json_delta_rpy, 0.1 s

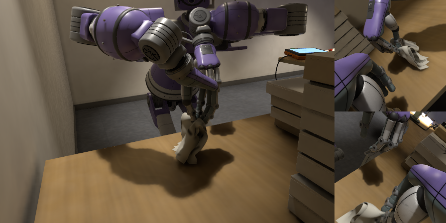R 542 -194 95, 0 0 -100, -20 98 0, 0, tips 16 35 124, 21 49 125, 4 46 125, -13 47 121. L 414 -111 120, 0 0 -100, -97 23 0, 30, tips 15 -24 124, 21 -69 125, 4 -70 125, -12 -70 121. Camera 1079 -459 331, -89 30 -34, 34 94 -6

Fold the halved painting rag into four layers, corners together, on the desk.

{"right": {"position": {"x": -1.4, "y": 11.1, "z": -15.5}}}
